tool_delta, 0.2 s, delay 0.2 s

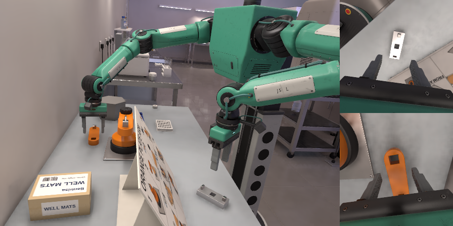R -298 463 986, 0 100 0, -97 0 -25, 66. L 189 374 646, 0 100 0, -63 0 -78, 61. Base. Camera 515, 3 34 94, 100 -9 0

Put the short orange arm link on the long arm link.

R499499534500500500503 L500500500500500500500 B500500500
